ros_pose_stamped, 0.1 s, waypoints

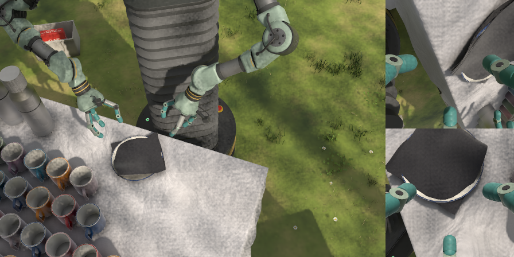R 356 -296 129, 45 33 -83, 19 -94 -28, 84, tips 0 -50 147, 43 25 147, -43 25 147. L 362 -57 86, 11 -51 -85, 94 -21 25, 84, tips 0 50 147, 43 -25 147, -43 -25 147. Camera 1193 -54 1278, -56 4 -83, 15 99 -5
right_pose: {position: {x: 0.3560, y: -0.2958, z: 0.1288}, orientation: {x: -0.954, y: -0.058, z: -0.246, w: 0.160}}
right_gripper: {position: 0.0840}
right_thumb: {thumb_x: 0.0000, thumb_y: -0.0503, thumb_z: 0.1467}
right_index: {index_x: 0.0435, index_y: 0.0246, index_z: 0.1468}
right_middle: {middle_x: -0.0430, middle_y: 0.0248, middle_z: 0.1466}
left_pose: {position: {x: 0.3623, y: -0.0571, z: 0.0863}, orientation: {x: 0.770, y: 0.577, z: -0.113, w: 0.248}}
left_gripper: {position: 0.0836}
left_thumb: {thumb_x: 0.0000, thumb_y: 0.0498, thumb_z: 0.1467}
left_index: {index_x: 0.0432, index_y: -0.0247, index_z: 0.1468}
left_middle: {middle_x: -0.0434, middle_y: -0.0246, middle_z: 0.1471}

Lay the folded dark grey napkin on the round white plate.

right_pose: {position: {x: 0.3643, y: -0.3101, z: 0.1803}, orientation: {x: -0.957, y: -0.058, z: -0.240, w: 0.155}}
right_gripper: {position: 0.0850}
right_thumb: {thumb_x: 0.0000, thumb_y: -0.0507, thumb_z: 0.1468}
right_index: {index_x: 0.0441, index_y: 0.0249, index_z: 0.1468}
right_middle: {middle_x: -0.0442, middle_y: 0.0254, middle_z: 0.1466}
left_pose: {position: {x: 0.3767, y: 0.0155, z: 0.1000}, orientation: {x: 0.805, y: 0.490, z: -0.162, w: 0.293}}
left_gripper: {position: 0.0845}
left_thumb: {thumb_x: 0.0000, thumb_y: 0.0502, thumb_z: 0.1467}
left_index: {index_x: 0.0440, index_y: -0.0247, index_z: 0.1468}
left_middle: {middle_x: -0.0440, middle_y: -0.0248, middle_z: 0.1471}
